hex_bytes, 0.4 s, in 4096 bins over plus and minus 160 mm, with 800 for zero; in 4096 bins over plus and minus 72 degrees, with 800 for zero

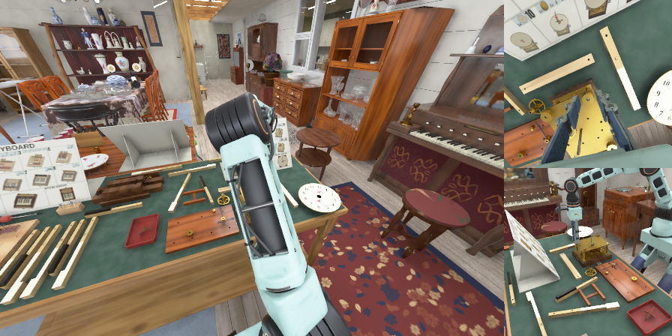R 46 483 618, -1 100 0, 99 1 16, 37. Base. Camera 602, 0 58 81, 100 0 0

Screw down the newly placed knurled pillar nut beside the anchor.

8008008008017FB507BAB800800800
